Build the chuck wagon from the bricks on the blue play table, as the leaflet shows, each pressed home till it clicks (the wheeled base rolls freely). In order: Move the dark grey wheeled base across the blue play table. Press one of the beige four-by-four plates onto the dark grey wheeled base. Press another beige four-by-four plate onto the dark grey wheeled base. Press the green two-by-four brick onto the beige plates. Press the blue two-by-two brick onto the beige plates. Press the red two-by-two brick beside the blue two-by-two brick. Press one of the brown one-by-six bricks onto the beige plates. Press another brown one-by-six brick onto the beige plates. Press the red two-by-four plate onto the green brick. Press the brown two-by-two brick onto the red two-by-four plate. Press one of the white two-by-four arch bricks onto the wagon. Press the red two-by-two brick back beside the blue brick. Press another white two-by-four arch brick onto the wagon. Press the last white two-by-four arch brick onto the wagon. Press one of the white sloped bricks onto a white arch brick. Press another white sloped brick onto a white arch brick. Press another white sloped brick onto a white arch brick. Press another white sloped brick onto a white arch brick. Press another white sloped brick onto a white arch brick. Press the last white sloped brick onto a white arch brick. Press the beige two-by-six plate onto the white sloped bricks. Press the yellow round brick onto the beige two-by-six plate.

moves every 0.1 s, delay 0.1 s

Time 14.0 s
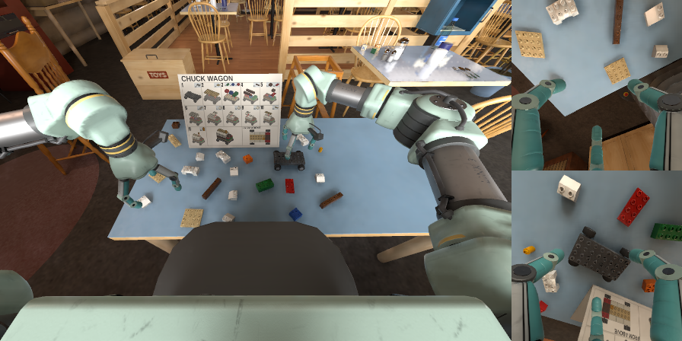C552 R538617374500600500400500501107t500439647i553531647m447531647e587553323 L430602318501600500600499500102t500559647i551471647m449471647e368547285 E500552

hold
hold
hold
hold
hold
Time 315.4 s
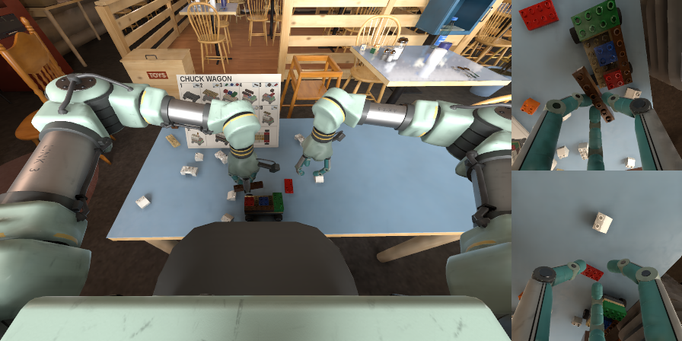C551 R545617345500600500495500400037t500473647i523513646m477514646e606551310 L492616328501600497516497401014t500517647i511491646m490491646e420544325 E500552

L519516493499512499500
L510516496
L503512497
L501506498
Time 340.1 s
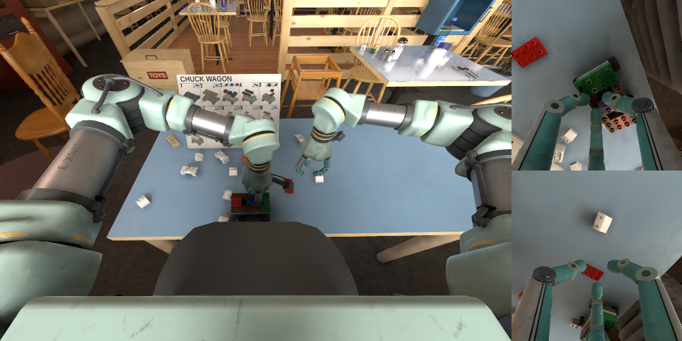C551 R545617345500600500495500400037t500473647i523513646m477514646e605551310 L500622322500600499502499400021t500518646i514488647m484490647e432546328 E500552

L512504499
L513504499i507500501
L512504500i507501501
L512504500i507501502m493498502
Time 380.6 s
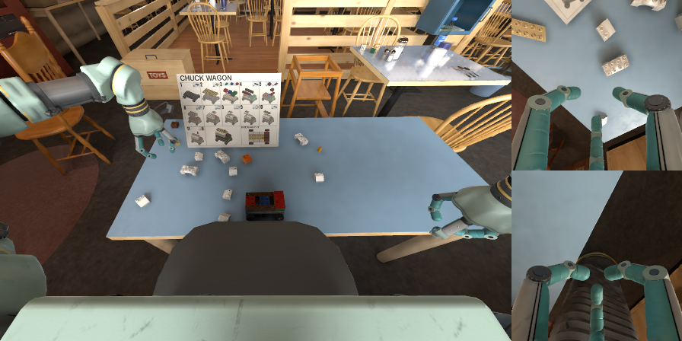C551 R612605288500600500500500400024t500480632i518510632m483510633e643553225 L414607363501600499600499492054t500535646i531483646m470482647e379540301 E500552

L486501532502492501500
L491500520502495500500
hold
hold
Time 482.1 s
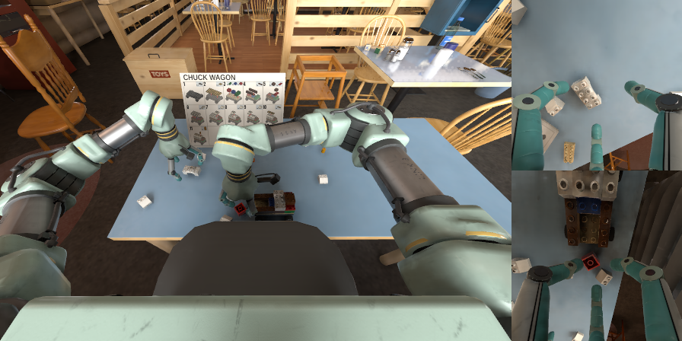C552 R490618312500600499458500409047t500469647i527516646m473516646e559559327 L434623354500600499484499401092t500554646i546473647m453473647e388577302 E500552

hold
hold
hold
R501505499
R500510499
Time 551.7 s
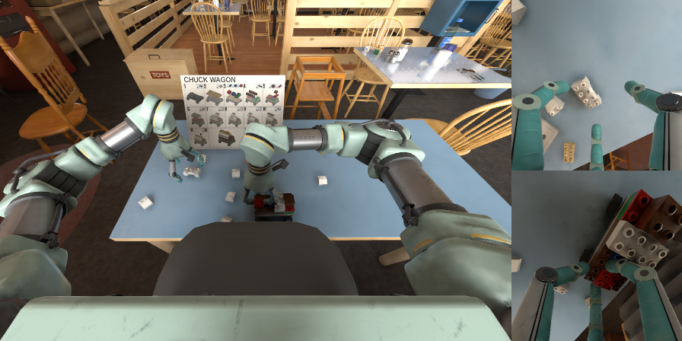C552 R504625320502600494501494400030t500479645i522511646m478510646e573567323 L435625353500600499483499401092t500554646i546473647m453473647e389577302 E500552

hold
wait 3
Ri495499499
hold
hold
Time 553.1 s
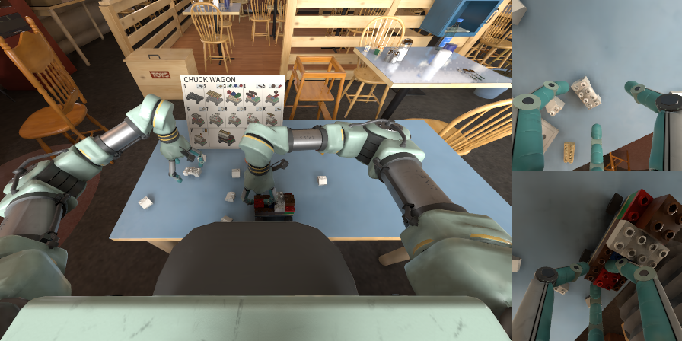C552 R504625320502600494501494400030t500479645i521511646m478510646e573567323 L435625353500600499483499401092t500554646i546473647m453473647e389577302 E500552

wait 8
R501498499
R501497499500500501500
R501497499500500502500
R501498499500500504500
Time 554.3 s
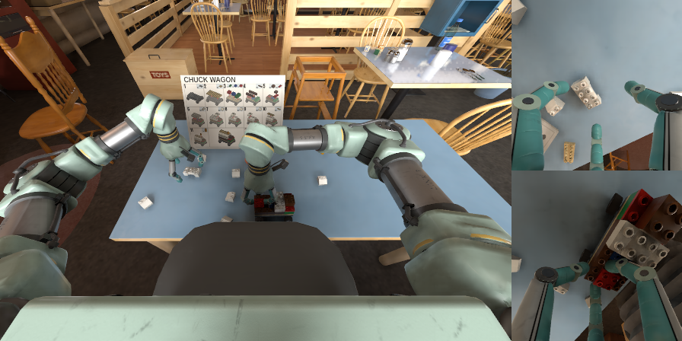C552 R504625320502600494501494400030t500479645i521511646m478510646e573567323 L435625353500600499483499401092t500554646i546473647m453473647e389577302 E500552

hold
hold
R501500499
hold
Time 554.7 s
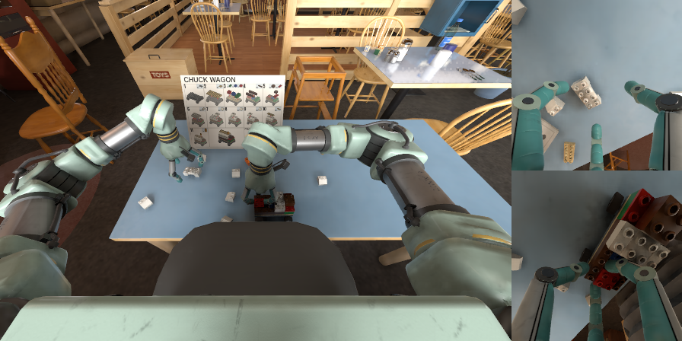C552 R504625320498600494502494400030t500479645i521511646m478510646e575568322 L435625353500600499483499401092t500554646i546473647m453473647e389577302 E500552

hold
R500500499
hold
R500500499
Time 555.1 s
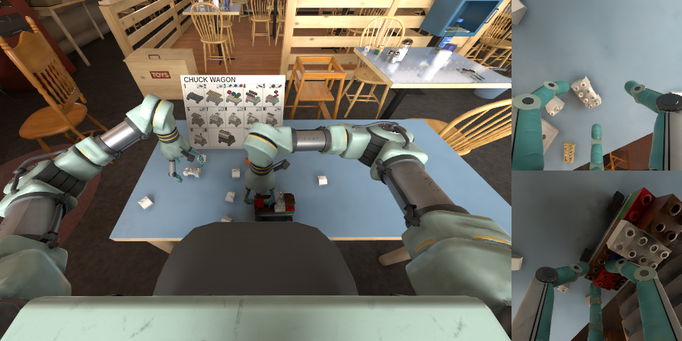C552 R504625320498600494502494400030t500479645i521511646m478510646e575568322 L435625353500600499483499401092t500554646i546473647m453473647e389577302 E500552

R501500499
hold
hold
Ri496499499
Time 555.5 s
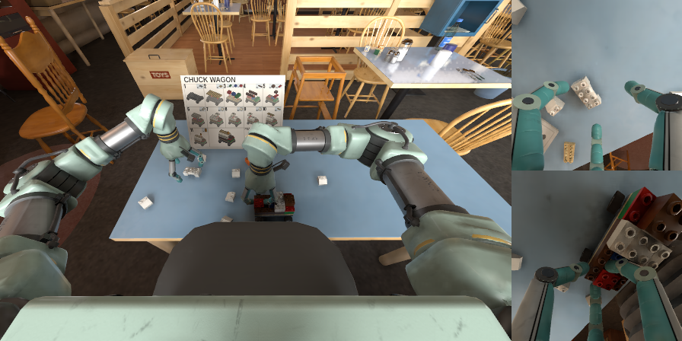C552 R504625320498600494502494400030t500479645i521510646m478510646e575569322 L435625353500600499483499401092t500554646i546473647m453473647e389577302 E500552

hold
hold
hold
hold
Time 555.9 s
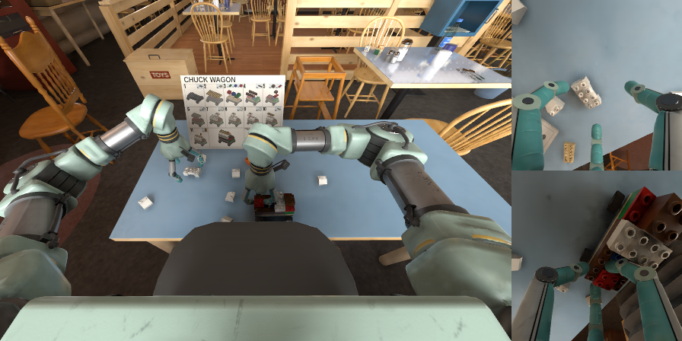C552 R504625320498600494502494400030t500479645i521510646m478510646e575569322 L435625353500600499483499401092t500554646i546473647m453473647e389577302 E500552

hold
hold
hold
hold
hold
hold
hold
hold
hold
Ri496500499
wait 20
Rm506499499
hold
hold
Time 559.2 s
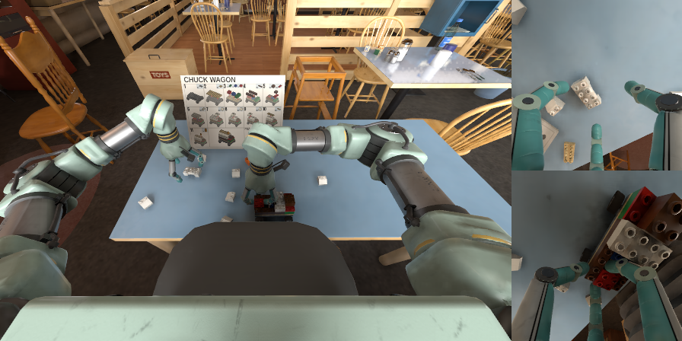C552 R504625320498600494502494400030t500479645i521511646m478510646e575569322 L435625353500600499483499401092t500554646i546473647m453473647e389577302 E500552

hold
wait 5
Rm506499498
hold
hold
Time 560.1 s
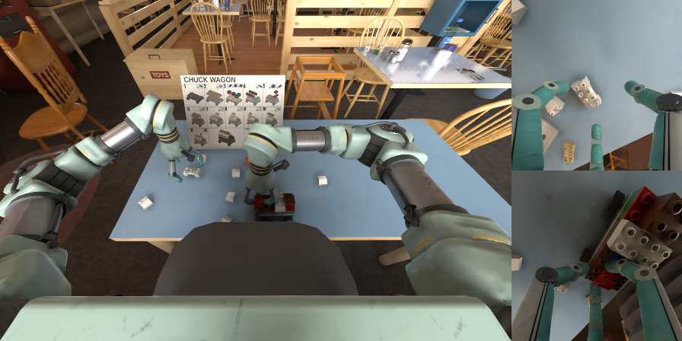C552 R504625320498600494502494400030t500479645i521511646m478510646e575569322 L435625353500600499483499401092t500554646i546473647m453473647e389577302 E500552

hold
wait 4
R501498499
R501497499
R500497499500500499500
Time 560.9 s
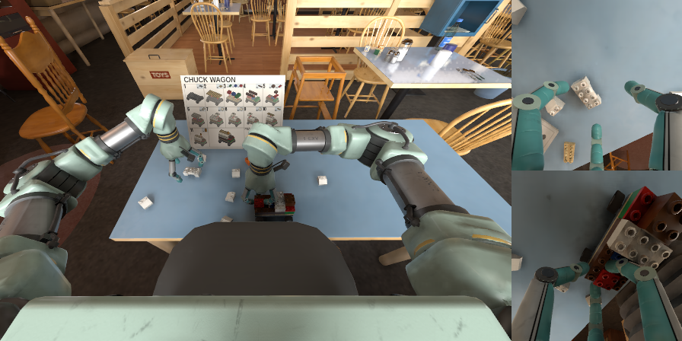C552 R504625320498600494502494400030t500479645i522511646m478510646e575569322 L435625353500600499483499401092t500554646i546473647m453473647e389577302 E500552

R500497499500500497500
R500498499
R500499499
R501500499
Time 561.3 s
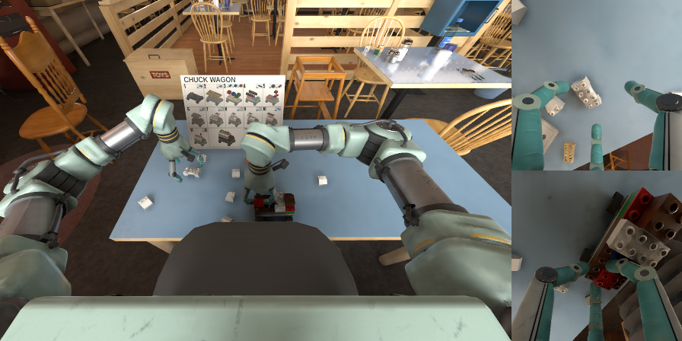C552 R504625320501600494502494400031t500479645i522511646m478510646e574568323 L435625353500600499483499401092t500554646i546473647m453473647e389577302 E500552

hold
R501500499
hold
hold
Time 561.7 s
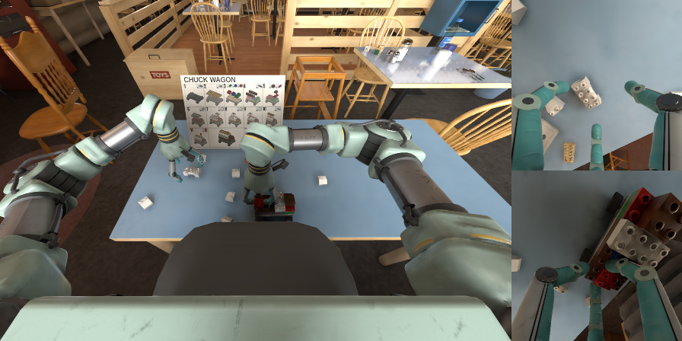C552 R504625320501600494502494400030t500479645i522511646m478510646e574567323 L435625353500600499483499401092t500554646i546473647m453473647e389577302 E500552

Ri496499499
hold
hold
Ri495499499m505500498
hold
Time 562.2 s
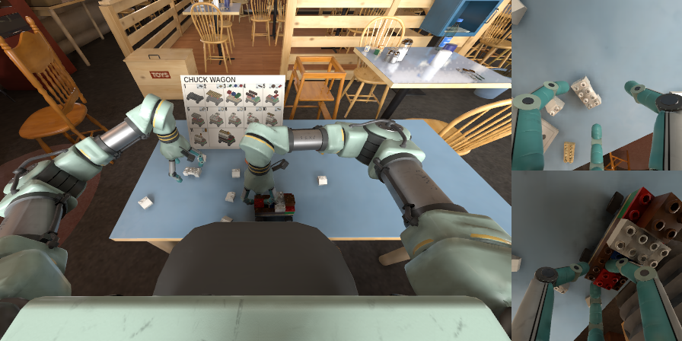C552 R504625320501600494502494400031t500479645i522511646m478510646e574567323 L435625353500600499483499401092t500554646i546473647m453473647e389577302 E500552

hold
hold
hold
hold
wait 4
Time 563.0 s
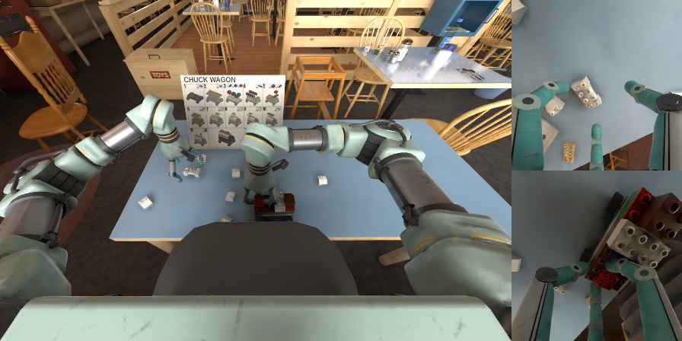C552 R504625320501600494502494400031t500479645i522511646m479510646e574567323 L435625353500600499483499401092t500554646i546473647m453473647e389577302 E500552

hold
Ri495499498
hold
hold
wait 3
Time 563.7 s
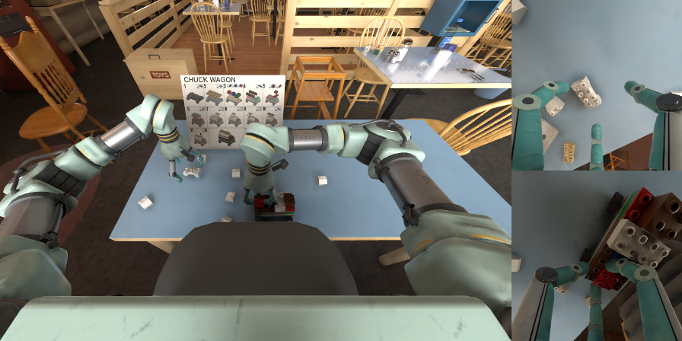C552 R504625320501600494502494400030t500479645i522511646m478510646e574568323 L435625353500600499483499401092t500554646i546473647m453473647e389577302 E500552

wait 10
R501497499
R500495499
R501493499
R501492498m505500499
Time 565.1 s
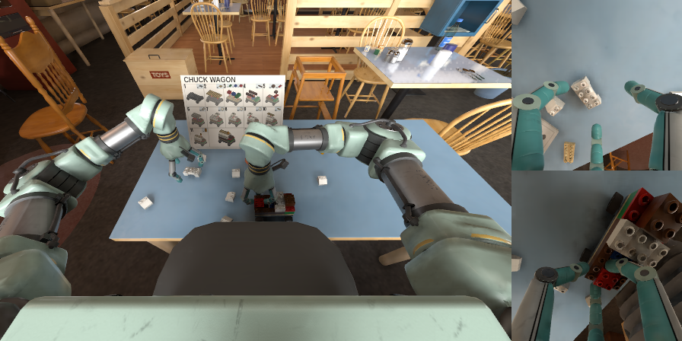C552 R504625320501600494501494400031t500479645i522511646m478510646e574567323 L435625353500600499483499401092t500554646i546473647m453473647e389577302 E500552

R501491498
R501492498
R501492499
R501493499
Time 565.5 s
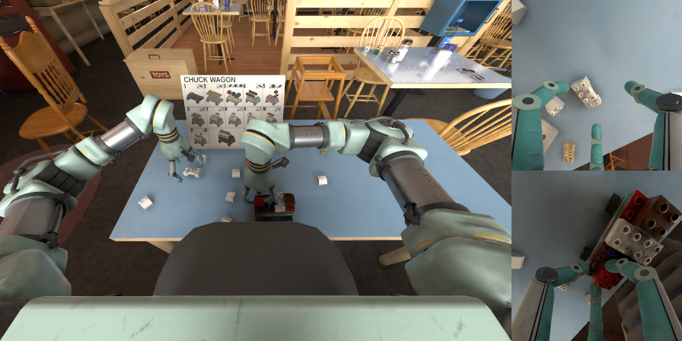C552 R504622320501600494501494400031t500479645i522511646m478510646e574566323 L435625353500600499483499401092t500554646i546473647m453473647e389577302 E500552

R501494500501500499500
R502495500501500498500
hold
hold
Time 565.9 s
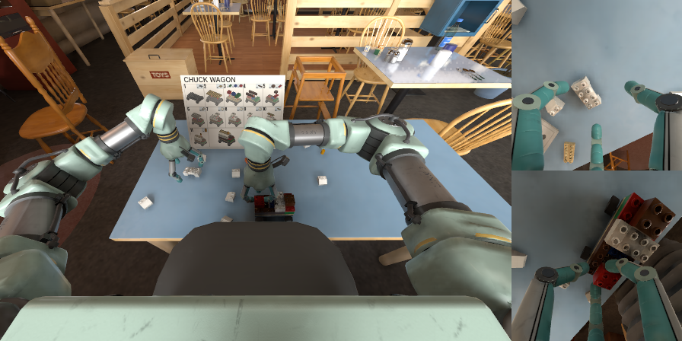C552 R504621320502600494501494400031t500479645i522511646m478510646e573564323 L435625353500600499483499401092t500554646i546473647m453473647e389577302 E500552

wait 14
R501499499
hold
hold
hold
hold
hold
hold
hold
hold
hold
hold
hold
hold
R501499499500501500500
hold
R502499499500502500500
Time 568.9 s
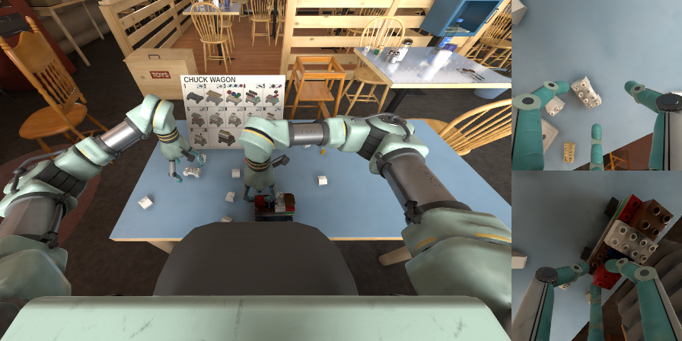C552 R504621320503600494501494400031t500479645i522511646m478510646e573564324 L435625353500600499483499401092t500554646i546473647m453473647e389577302 E500552

R502500499
hold
R501501499500500500500
hold
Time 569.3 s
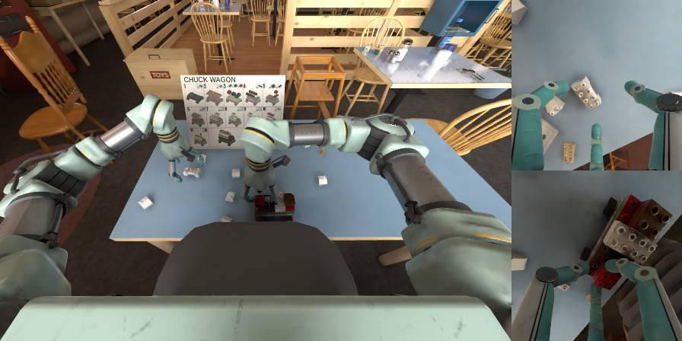C552 R505621320503600494499494400031t500479645i522511646m478510646e573564324 L435625353500600499483499401092t500554646i546473647m453473647e389577302 E500552

R501501499
R501501499
R501502499
R501503499
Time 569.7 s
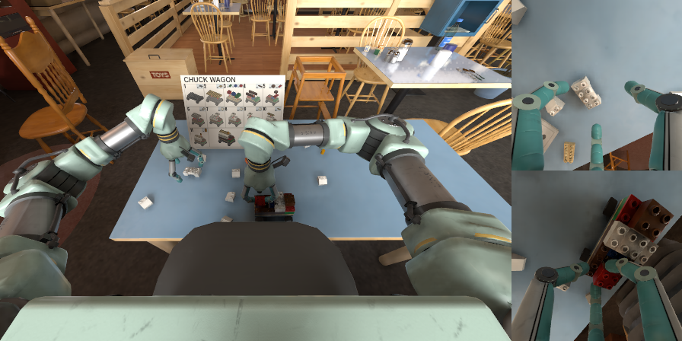C552 R505622320503600494500494400031t500479645i522511646m478511646e573564323 L435625353500600499483499401092t500554646i546473647m453473647e389577302 E500552

R500503500
R500503500
R500503499
R501503499
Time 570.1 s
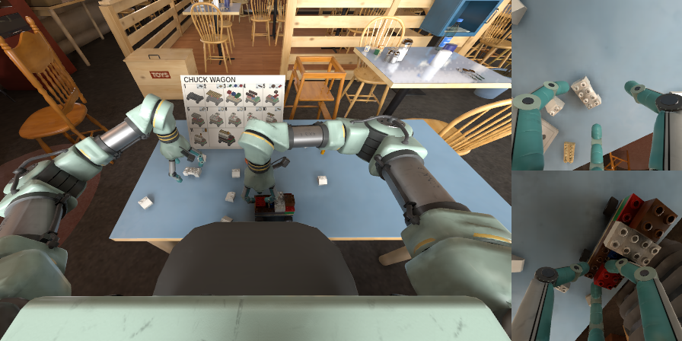C552 R505623320503600494500494400029t500479645i521511646m479511646e573565323 L435625353500600499483499401092t500554646i546473647m453473647e389577302 E500552

R501503499
hold
hold
hold
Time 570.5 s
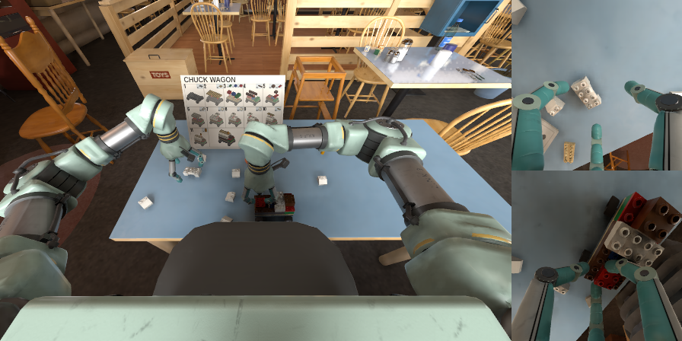C552 R505624320503600494500494400029t500479645i521511646m479511646e573566323 L435625353500600499483499401092t500554646i546473647m453473647e389577302 E500552

R500499499
hold
hold
hold
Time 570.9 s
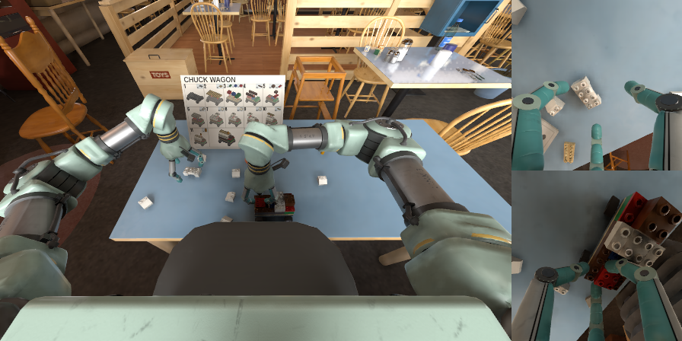C552 R505624320503600494500494400029t500479645i521511646m479511646e573566323 L435625353500600499483499401092t500554646i546473647m453473647e389577302 E500552

hold
hold
hold
hold
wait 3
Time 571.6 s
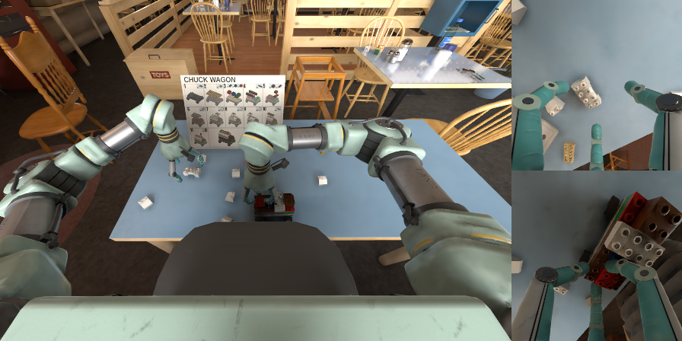C552 R504624320503600494500494400029t500479645i521511646m479511646e573566323 L435625353500600499483499401092t500554646i546473647m453473647e389577302 E500552

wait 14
R501499499
R501500499500500501500
hold
R501500499
R501500499
R501501499
hold
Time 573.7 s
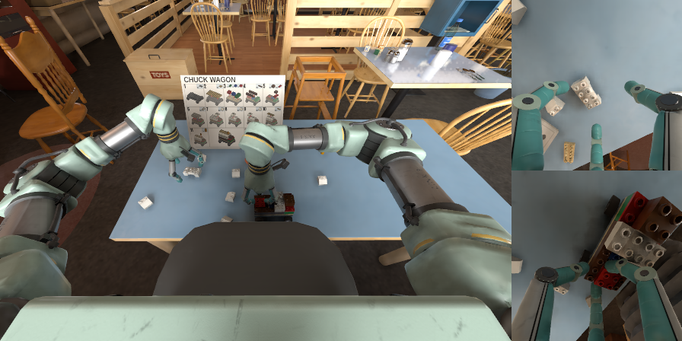C552 R504624320502600494500494400029t500479645i521511646m479511646e573567323 L435625353500600499483499401092t500554646i546473647m453473647e389577302 E500552

R501501498
hold
hold
hold
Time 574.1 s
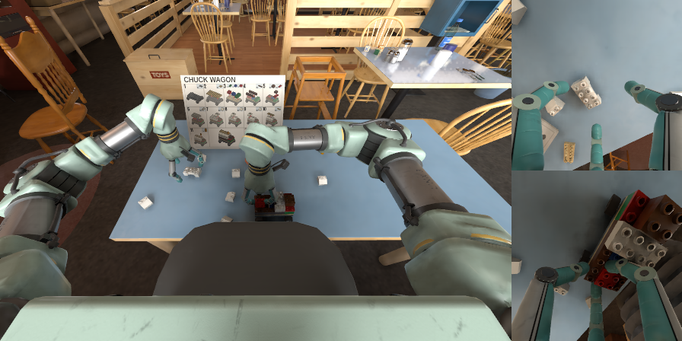C552 R505625320502600494500494400029t500479645i521511646m479511646e573567323 L435625353500600499483499401092t500554646i546473647m453473647e389577302 E500552

hold
hold
hold
hold
hold
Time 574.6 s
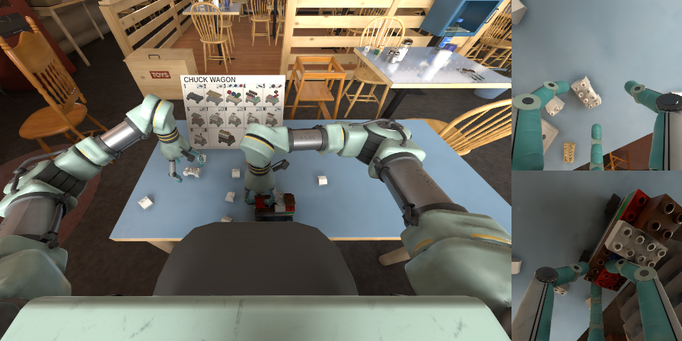C552 R505625320502600494500494400029t500479645i521510646m479511646e573567323 L435625353500600499483499401092t500554646i546473647m453473647e389577302 E500552

hold
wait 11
Rm503499499
hold
hold
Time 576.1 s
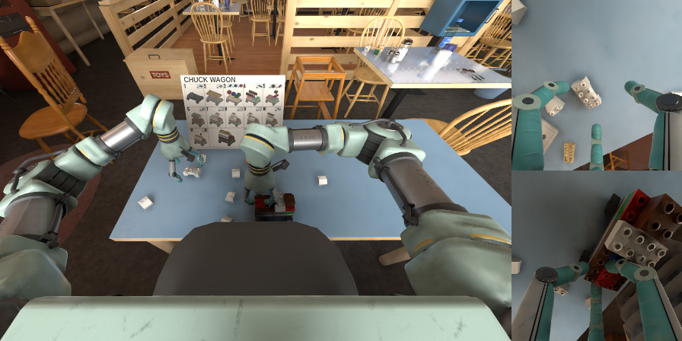C552 R505625320502600494500494400029t500479645i521510646m479511646e573567323 L435625353500600499483499401092t500554646i546473647m453473647e389577302 E500552

Rm504499499
hold
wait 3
Rm504500499
hold
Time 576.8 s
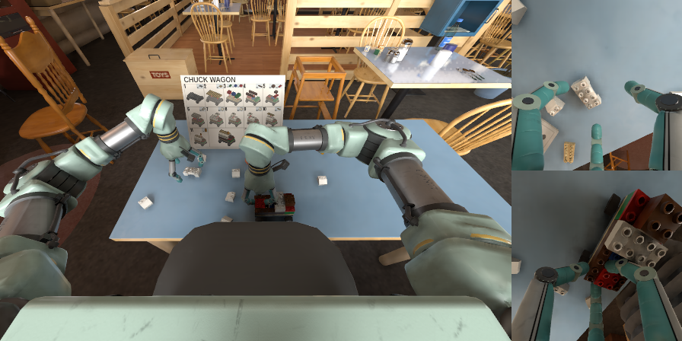C552 R505625320502600494500494400029t500479645i521510646m479510646e573567323 L435625353500600499483499401092t500554646i546473647m453473647e389577302 E500552

hold
hold
R501499499500500502500i496499499
R501499499500500504500
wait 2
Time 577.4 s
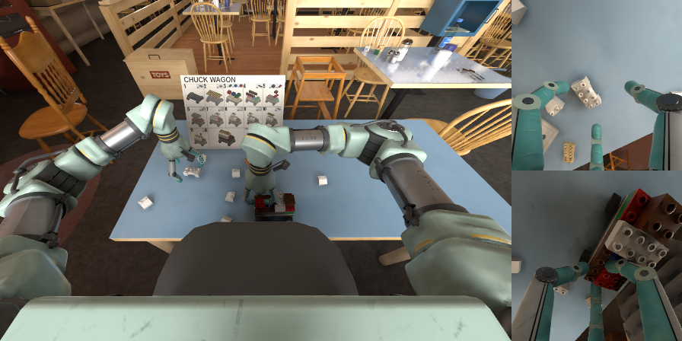C552 R505625320500600494500494400029t500479645i521510646m479510646e574568323 L435625353500600499483499401092t500554646i546473647m453473647e389577302 E500552

R501500499
hold
hold
R501500499
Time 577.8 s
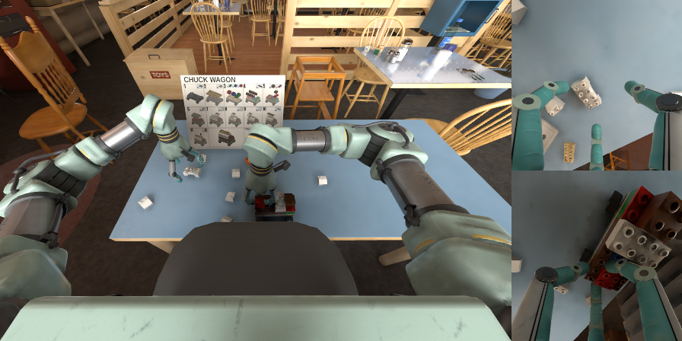C552 R504625320499600494500494400029t500478645i521510646m479510646e575568322 L435625353500600499483499401092t500554646i546473647m453473647e389577302 E500552

hold
hold
R501500500
hold
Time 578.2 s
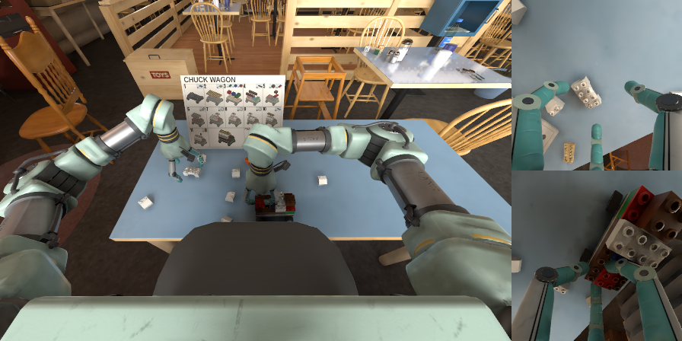C552 R504625320499600494500494400029t500478645i521510646m479510646e575568322 L435625353500600499483499401092t500554646i546473647m453473647e389577302 E500552

hold
R501500499
hold
hold
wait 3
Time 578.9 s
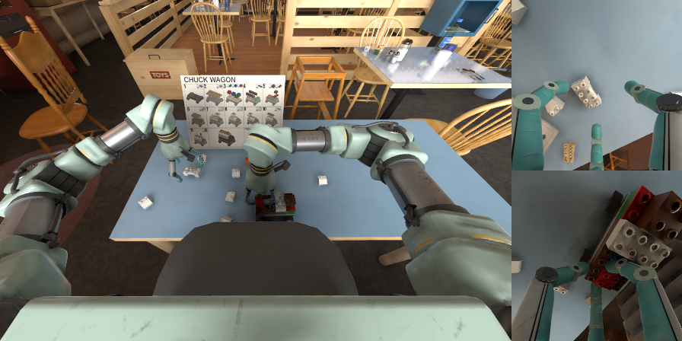C552 R505625320499600494500494400029t500479645i521510646m479511646e575568322 L435625353500600499483499401092t500554646i546473647m453473647e389577302 E500552

hold
hold
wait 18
R500499499500500501500
hold
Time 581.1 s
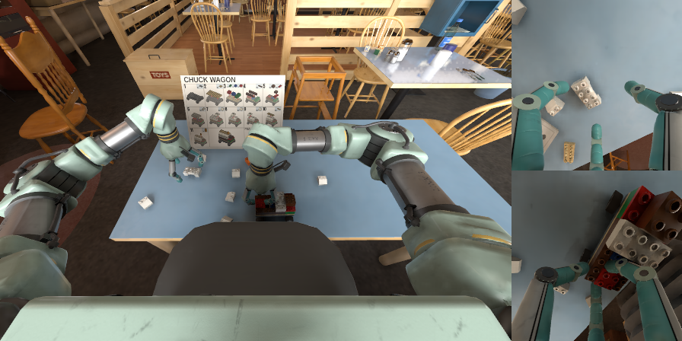C552 R505625320499600494500494400029t500479645i521510646m479511646e575568322 L435625353500600499483499401092t500554646i546473647m453473647e389577302 E500552

R501499499500500502500
hold
hold
R501500499
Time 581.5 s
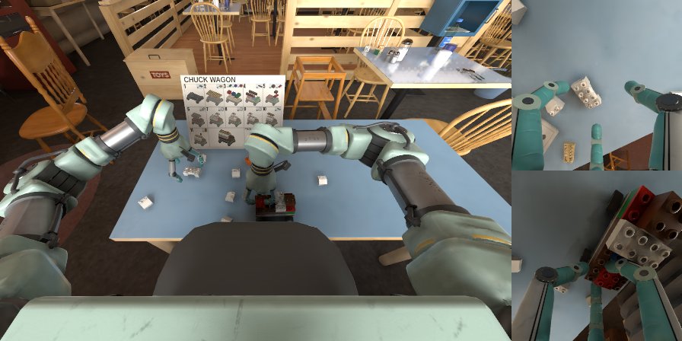C552 R505625320498600494500494400029t500479645i521510646m479511646e576569322 L435625353500600499483499401092t500554646i546473647m453473647e389577302 E500552

hold
R501501499
hold
hold
hold
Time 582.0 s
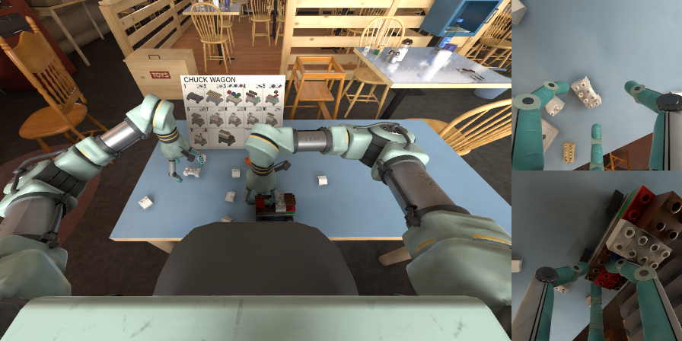C552 R505625320498600494500494400029t500479645i521510646m479511646e576569322 L435625353500600499483499401092t500554646i546473647m453473647e389577302 E500552

hold
hold
hold
hold
